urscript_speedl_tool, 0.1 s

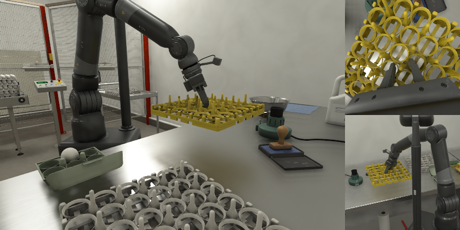R 125 143 703, 42 91 -1, -3 1 -100, 39. Camera 276, 0 24 97, 100 1 0

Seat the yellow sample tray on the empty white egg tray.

speedl(in_tool([-0.003, 0.004, 0.001, 0.00, 0.00, 0.00]), a=5)
rq_move(199)
